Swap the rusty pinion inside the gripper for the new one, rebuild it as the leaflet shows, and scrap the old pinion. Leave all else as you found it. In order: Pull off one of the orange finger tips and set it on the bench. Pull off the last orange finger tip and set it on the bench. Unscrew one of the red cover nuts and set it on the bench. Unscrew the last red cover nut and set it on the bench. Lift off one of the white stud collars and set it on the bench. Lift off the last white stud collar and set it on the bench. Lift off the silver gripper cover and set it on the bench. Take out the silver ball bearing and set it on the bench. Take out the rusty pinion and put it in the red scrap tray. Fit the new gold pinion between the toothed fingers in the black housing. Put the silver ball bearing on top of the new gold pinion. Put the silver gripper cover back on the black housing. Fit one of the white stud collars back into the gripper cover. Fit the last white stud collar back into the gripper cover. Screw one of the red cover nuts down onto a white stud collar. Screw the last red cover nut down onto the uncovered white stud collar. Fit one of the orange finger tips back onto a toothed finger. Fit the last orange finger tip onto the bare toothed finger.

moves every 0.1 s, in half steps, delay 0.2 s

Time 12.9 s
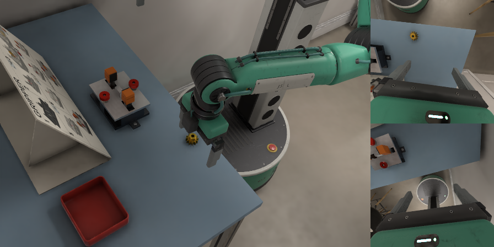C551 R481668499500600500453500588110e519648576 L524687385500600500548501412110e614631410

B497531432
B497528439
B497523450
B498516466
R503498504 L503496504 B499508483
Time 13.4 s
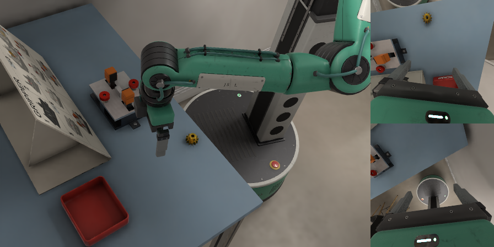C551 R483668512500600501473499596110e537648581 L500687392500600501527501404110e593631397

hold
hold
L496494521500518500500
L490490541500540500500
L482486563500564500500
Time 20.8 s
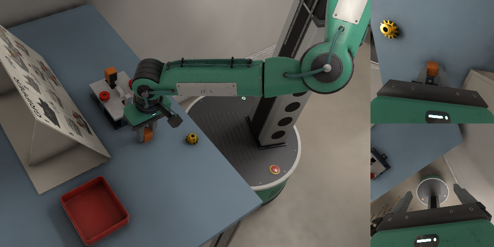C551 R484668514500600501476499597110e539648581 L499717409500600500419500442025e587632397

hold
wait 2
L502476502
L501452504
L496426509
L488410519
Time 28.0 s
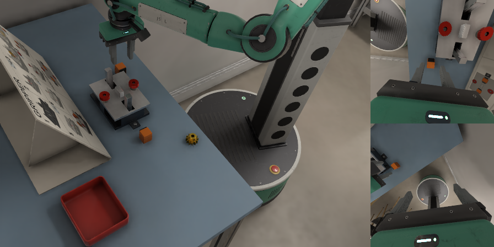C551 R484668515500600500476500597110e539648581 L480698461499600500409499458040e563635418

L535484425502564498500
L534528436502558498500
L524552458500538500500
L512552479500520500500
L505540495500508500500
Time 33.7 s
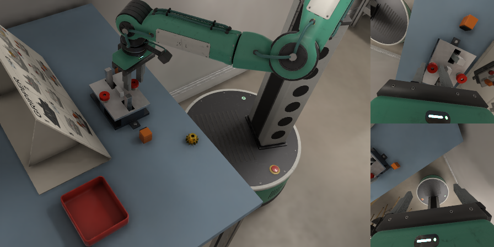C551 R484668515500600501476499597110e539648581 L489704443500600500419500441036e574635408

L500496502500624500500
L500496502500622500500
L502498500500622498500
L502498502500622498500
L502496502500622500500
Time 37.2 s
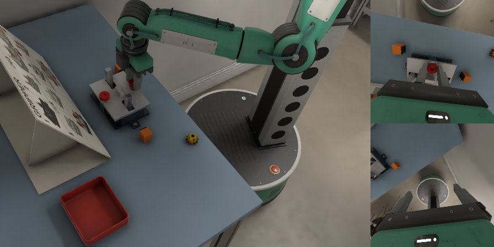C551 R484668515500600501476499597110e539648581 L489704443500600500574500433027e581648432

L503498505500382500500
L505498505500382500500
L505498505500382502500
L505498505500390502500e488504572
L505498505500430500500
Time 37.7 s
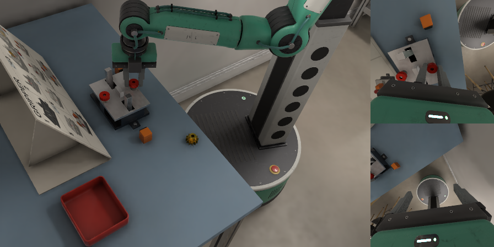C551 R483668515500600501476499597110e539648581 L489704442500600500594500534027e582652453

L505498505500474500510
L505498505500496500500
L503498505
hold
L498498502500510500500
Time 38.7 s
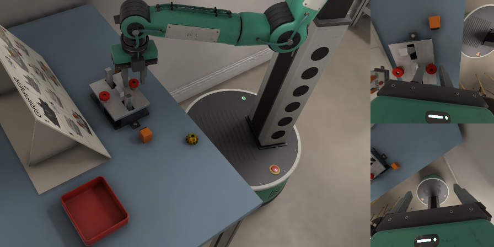C551 R484668515500600500476500597110e539648581 L489704443500600499599500511037e582652448

L502498500502622500500
L500496500502620500500
L500498502502622500500
L500498500500622500500
L502498500500622500500
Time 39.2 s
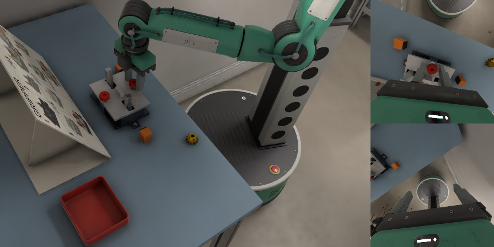C551 R484668515500600501476499597110e539648581 L489704443500600500554500416037e581647428

L502496500502622498500
L502496502502622498500
L502498502500624500500
L500498502500622500500
L500496502502622500500
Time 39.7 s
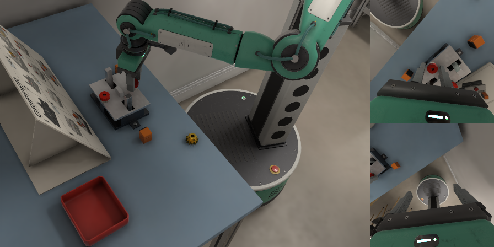C551 R484668515500600501476499597110e539648581 L489704443500600500449500414037e577639413

L500496500502622498500
L502498500500620500500
L502498502500620500500
L502496502500624500500
L500496502500622500500
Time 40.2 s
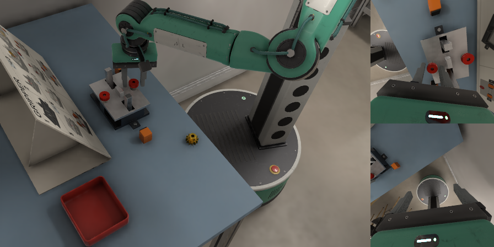C551 R484668515500600501476499597110e539648581 L489704443500600500400500506037e571630403

L500498502500622498500
L500498502500622498500
L500496502500624500500
L502496502502622500500
L502496500500622498500
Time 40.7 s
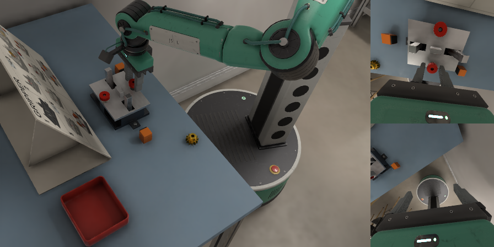C551 R484668515500600501476499597110e539648581 L489704443500600500461500592037e565621397

L500498500500612498463
L500498502500574500500
hold
L502498500500504500500
hold
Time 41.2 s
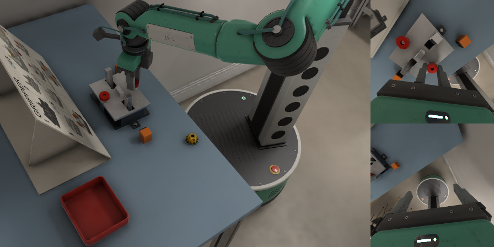C551 R484668515500600501476499597110e539648581 L489704443500600500536500593027e561615394

hold
L502498502500450500500
L502498502500402500500
L502498502500378502500
L502498502500378502500
L502498502500378502500
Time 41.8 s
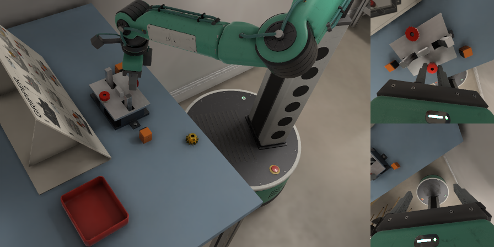C551 R484668515500600501476499597110e539648581 L489704443500600500481500598027e564619396

L502498502500378500500
L502498502500378500500
L502498502500378502500
L502498502500378502500
L502498502500378502500
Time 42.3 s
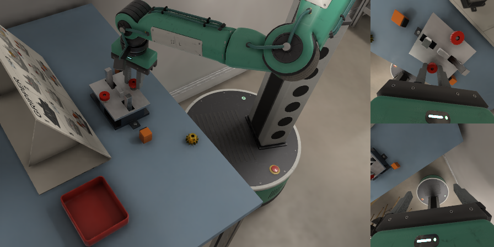C551 R484668515500600501476499597110e539648581 L489703443500600500404500528027e570628401

L503498504500378502500
L503498504498378502500
L503498504500378500500
L503498504500378500500
L503498504500378502500
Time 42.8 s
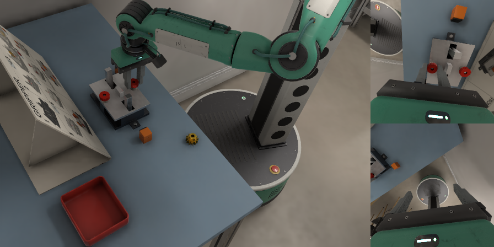C551 R484668514500600501476499597110e539648581 L489703443500600500432500427027e575636410

L503498504500378502500
L503498504500380500500
L503498504500380500500
L503498504500378500500
L503498504500376500500
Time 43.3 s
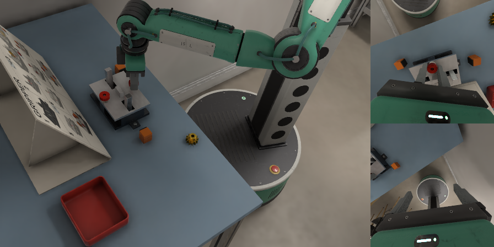C551 R484668515500600501476499597110e539648581 L489703443500600500534500406027e580645423

L503498504498376500500
L503498504498378500500
L503498505500378500500
L503500505500380500500e493512575
L505500505500380500500
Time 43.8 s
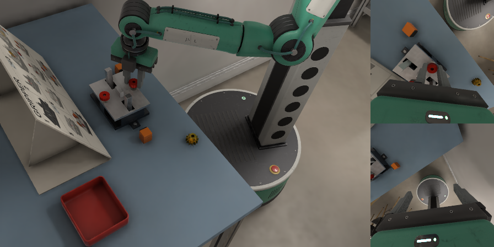C551 R484668515500600501476499597110e539648581 L489703443500600500599500489027e582651443

L505500505500388500500
L505500505500428500500
L505500505500472500510
hold
L500496502500508502500
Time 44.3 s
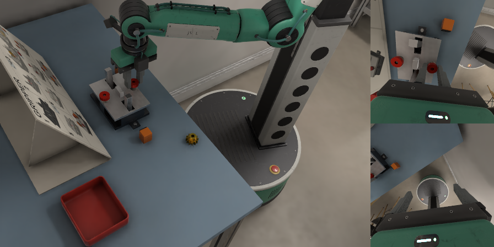C551 R484668515500600500476499597110e539648581 L489703443500600500580500560037e581652458

L498496500500550502500
L498498500500594500500e502496430
L500498500500618500500
L502498498502622500500
L502498500502624500500
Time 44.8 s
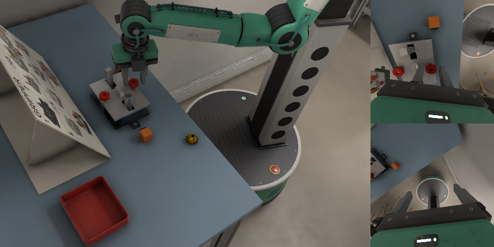C551 R484668515500600500476499597110e539648581 L489703443500600499600500510037e582652447

L502498500502624500500
L502498502500624500500
L502498500500622500500e486470423
L500496500502620498500
L502496500502622498500
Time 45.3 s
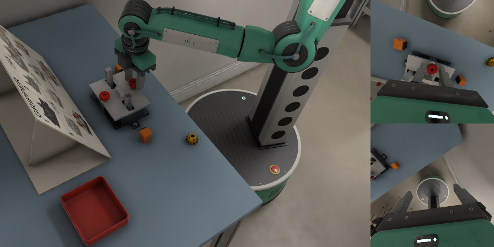C551 R484668515500600500476499597110e539648581 L489703443499600500553500415037e581647427

L502498502502624500500
L502498500500622500500
L500496500500622500500
L500496502500622500500
L500498502502620500500
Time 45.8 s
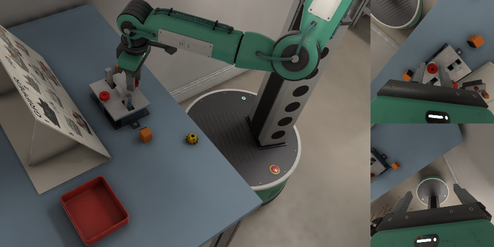C551 R484668515500600501476499597110e539648581 L489703443500600500448500415037e576638412

L502498500500620498500
L500498500500624498500
L500496502500624500500
L500496502502622500500
L502496502500622500500
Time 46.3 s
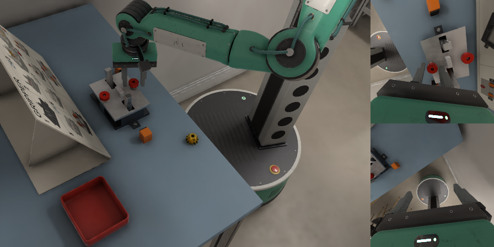C551 R484668515500600501476499597110e539648581 L489703443500600500400500508037e570629402

L502498502500622500500
L502498502500622498500
L500498502500622498500
L500496502500622500500
L502496500500622500500
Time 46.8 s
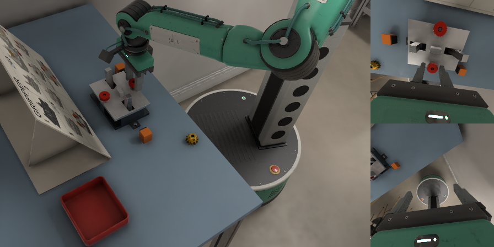C551 R484668515500600501476499597110e539648581 L489703443500600500462500593037e565620396

L500496500500614500463
L500498502500574498500
hold
L502498502500504500500
hold
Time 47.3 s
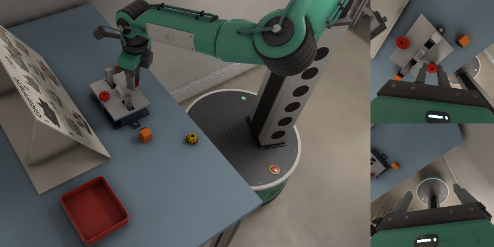C551 R484668515500600501476499597110e539648581 L489703443500600500537500593027e561615394

hold
L502498502500450500500
L502498502500402500500
L502498502500380502500
L502498502500378502500
L502498502500376502500
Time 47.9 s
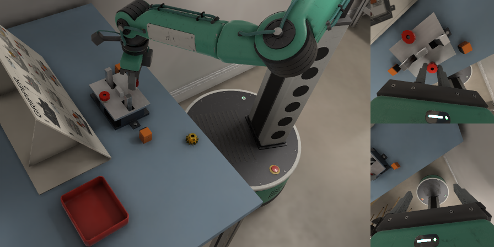C551 R484668515500600501476499597110e539648581 L489703443500600500494500600027e564619395

L502498502500378500500
L502498502500380500500
L502498502500378502500
L502498502500376502500
L502498502500378502500
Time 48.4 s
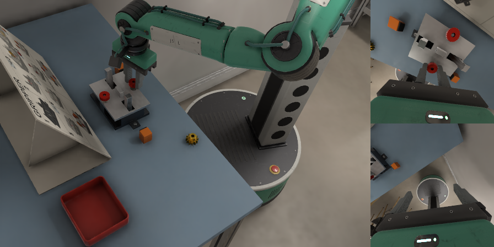C551 R484668515500600501476499597110e539648581 L489703443500600500408500540027e569627400

L503498504500378502500
L503498504500378502500
L503498504500378500500
L503498504500378500500
L503498504500378502500
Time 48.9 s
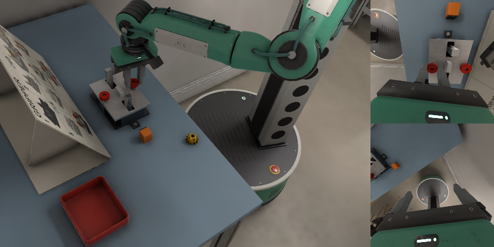C551 R484668515500600501476499597110e539648581 L489703443500600500423500436026e575636409

L503498504500378502500
L503498504500378500500
L503498504500378500500
L503500504500378500500
L503500504498380500500
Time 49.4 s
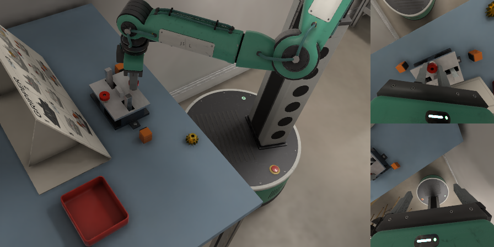C551 R484668515500600501476499597110e539648581 L489703443500600500523500403026e580645423

L503500504498380500500
L503500504500376500500
L503500504500378500500
L503500505500378500500
L503500505500380500500e492510579
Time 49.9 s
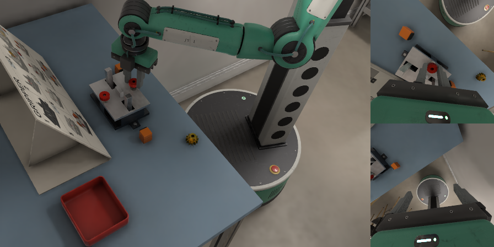C551 R484668515500600501476499597110e539648581 L489703443500600500597500477026e582651442

L505500505500386500500
L505500505500426500500
L505500505500470500510
hold
hold
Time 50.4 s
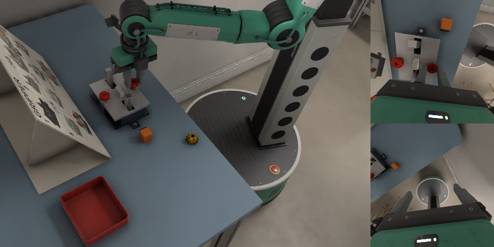C551 R483668515500600500476499597110e539648581 L489703443500600500580500560026e581652457

hold
L498498500500510500500
L498498500500550500500
L500496500500594500500e504494432
L504496497500618500500
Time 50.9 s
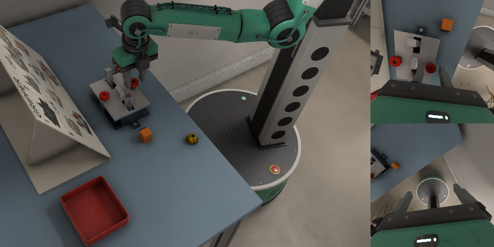C551 R484668515500600501476499597110e539648581 L489703443500600500583500555036e581652454

L504498497502622500500
L502498500502622500500
L500498500502622500500
L502498502502624500500e487474419
L502498502502622500500
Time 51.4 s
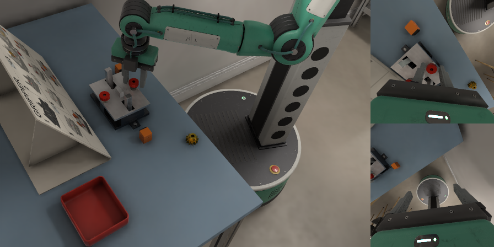C551 R484668515500600501476499597110e539648581 L489703443500600500589500455036e582649434

L502498500500622500500
L500496500500620500500
L502496500500620498500
L500498502502622498500
L500498502502622500500
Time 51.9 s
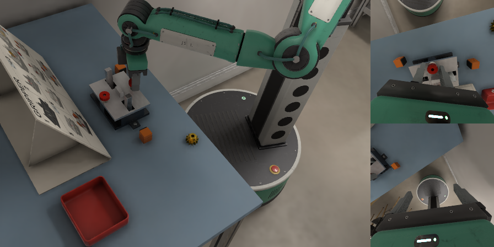C551 R484668515500600501476499597110e539648581 L489703443500600500500500400036e578641416

L500496500502622500500
L502496500500622500500
L502498500500622500500
L502498502500622500500
L500496502500622500500
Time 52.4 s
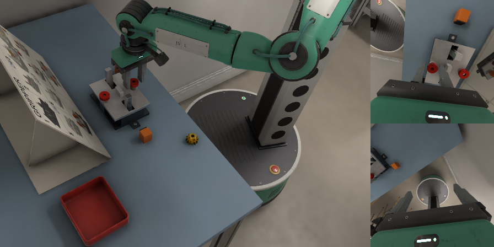C551 R484668515500600501476499597110e539648581 L489703443500600500411500455036e573632405

L500496502500622498500
L500498502500622498500
L500498502500622500500
L502498502500622500500
L502496502500624500500
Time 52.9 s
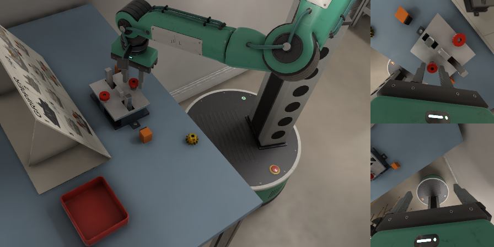C551 R484668515500600501476499597110e539648581 L489703443500600500419500559036e567623398

L502496502500622498500
L500496500500620498500
L500498502502614498464
L502498502502572500500
L502498500500528500500
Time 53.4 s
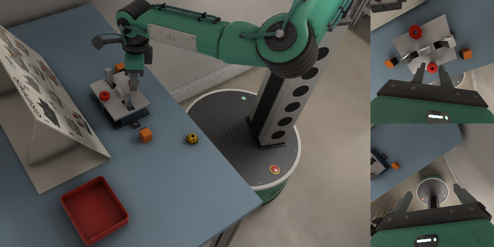C551 R484668515500600501476499597110e539648581 L489703443500600500516500599035e561615394

hold
L502498502500500500500
hold
hold
L502498502500452500500
L502498502500402500500
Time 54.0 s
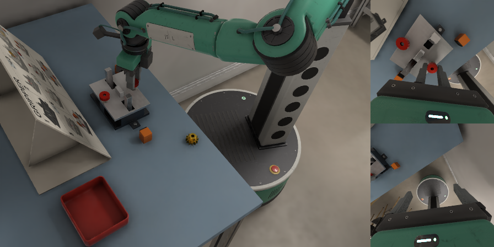C551 R484668515500600501476499597110e539648581 L489703443500600500538500593026e561614393

L502498502500380502500
L502498502500376502500
L502498502500376500500
L502498502500378500500
L502498502500378500500
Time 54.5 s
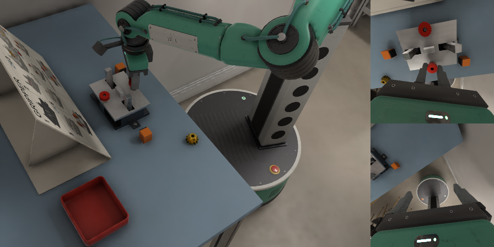C551 R484668515500600501476499597110e539648581 L489703443500600500452500588026e566621397

L502498502500378500500
L502498502500378500500
L502498502500378502500
L503498504498378500500
L503498504498378500500
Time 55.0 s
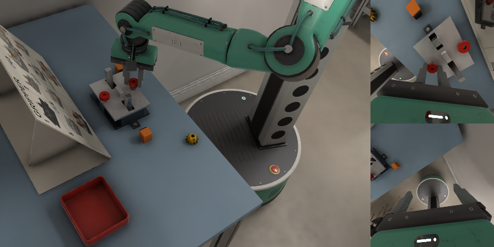C551 R484668515500600501476499597110e539648581 L489703443500600500400500497026e572630403

L503498504500378502500
L503498504500378502500
L503498504500376502500
L503498504500378500500
L503498504500378500500
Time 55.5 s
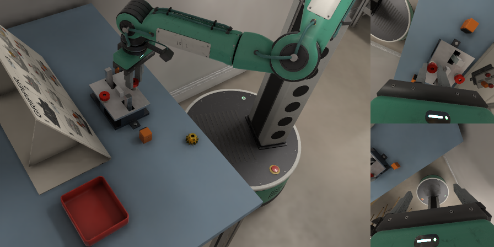C551 R484668515500600501476499597110e539648581 L489703443500600500458500409026e577639413

L503500504500378500500
L503500504500378500500
L503500504500378500500
L503500504500378500500
L503500504500376500500
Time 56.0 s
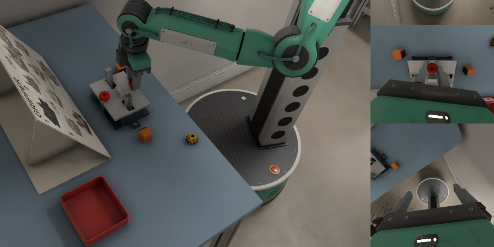C551 R484668515500600501476499597110e539648581 L489702443500600500561500421026e581647429

L503500505500378500500
L503500505498378500500
L503500505498380500500e494510579
L503498505500386500500
L505496505500426500500
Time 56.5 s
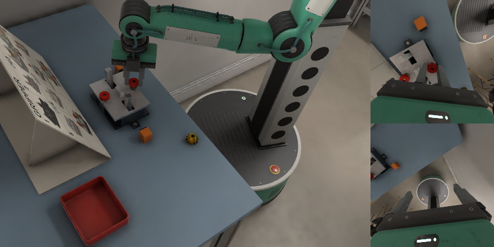C551 R484668515500600501476499597110e539648581 L489702443500600500598500520026e582652449

L505494505
L505494505500496498500
hold
hold
hold
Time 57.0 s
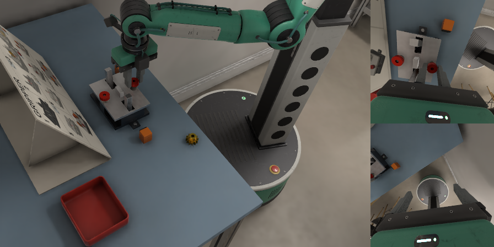C551 R483668515500600501476499597110e539648581 L489702443500600500580501560026e581652456

L503476505
L502454508502510500500
L492438518502542500500
L479440529500578500500e471488451
L474460530500596500500
